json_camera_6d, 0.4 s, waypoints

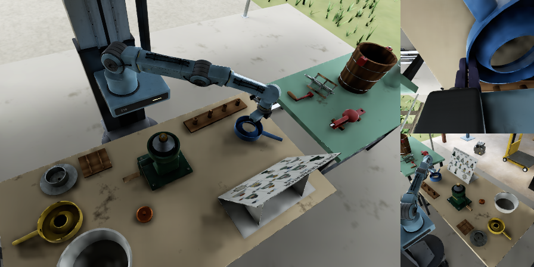R 305 -69 1237, -9 59 80, -76 48 -44, 2. Base. Camera 973, 9 -59 -80
{"arm": {"position": [0.305, -0.069, 1.237], "rotation": [0.648, 0.647, -0.402, -0.756, 0.483, -0.442], "gripper": 0.002}, "base": [0.000, 0.000, 0.000]}

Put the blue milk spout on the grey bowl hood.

{"arm": {"position": [0.209, -0.091, 1.132], "rotation": [0.779, 0.542, -0.315, -0.621, 0.596, -0.509], "gripper": 0.000}, "base": [0.000, 0.000, 0.000]}
